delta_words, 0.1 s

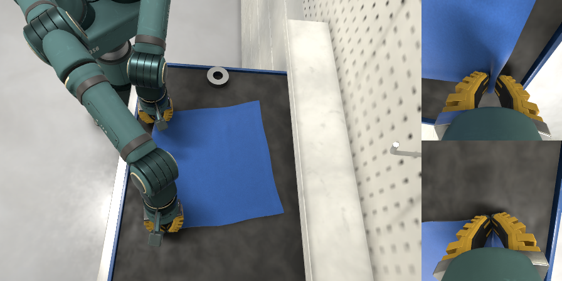R -56 695 97, 6 93 -35, -99 0 -16, 2. L -98 698 385, 0 100 0, -99 0 -16, 13. Camera 713, 6 91 41, 100 -7 0

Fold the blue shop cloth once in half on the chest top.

R right 2 down 1 near 1 tipaway 0 close 2 L right 1 down 1 close 7
